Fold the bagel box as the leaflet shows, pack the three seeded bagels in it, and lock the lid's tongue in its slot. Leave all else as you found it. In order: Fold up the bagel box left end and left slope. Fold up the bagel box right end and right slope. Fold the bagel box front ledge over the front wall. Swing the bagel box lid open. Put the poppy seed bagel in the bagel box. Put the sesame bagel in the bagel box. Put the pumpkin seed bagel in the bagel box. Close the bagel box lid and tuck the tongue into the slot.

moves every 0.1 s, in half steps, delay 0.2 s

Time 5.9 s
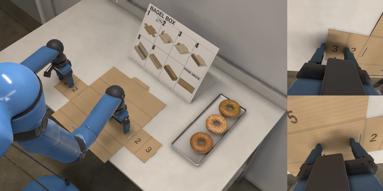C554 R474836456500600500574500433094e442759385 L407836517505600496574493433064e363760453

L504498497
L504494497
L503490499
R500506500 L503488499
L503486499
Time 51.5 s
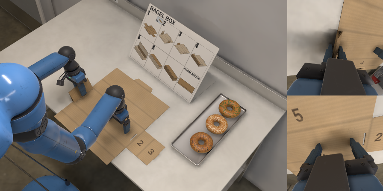C554 R474836456500600500574500433094e442759386 L428834499517597484572477434020e366760451

L499504502
L498504504
hold
hold
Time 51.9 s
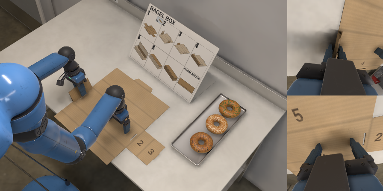C554 R474836456500600500574500433094e442759386 L428834499517597484572477434021e366760451

hold
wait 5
L501504503504500505500
L501504503509500509500
L501504503510500510500
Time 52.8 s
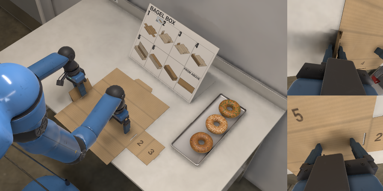C554 R474836456500600500574500433094e442759386 L428834499517597484571477434021e366760451

L501504503510500512500
L501504503510500512500
L499504502510500510500
L499504502510500510500
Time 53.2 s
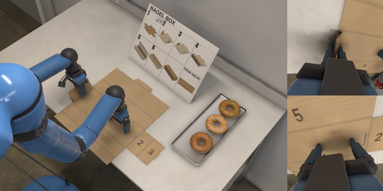C554 R474836456500600500574500433094e442759386 L428834499510599490573486433021e367760450

L499504502510500512500
L501504503510500512500
L502502501510500510500
hold
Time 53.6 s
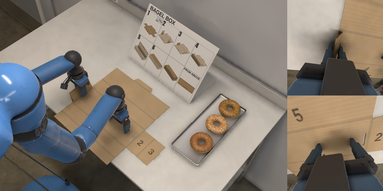C554 R474836456500600500574500433094e442759386 L428834499503600498573496432022e369759449

hold
L499502502501500503500
hold
hold
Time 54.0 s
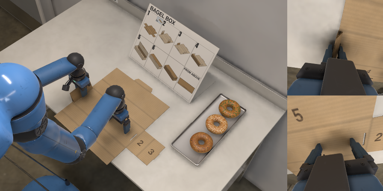C554 R474836456500600500574500433094e442759386 L428834499499600502573502432022e369759449

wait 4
L502504501501500503500
L502504501503500504500
L503504499504500505500
L503504499504500505500
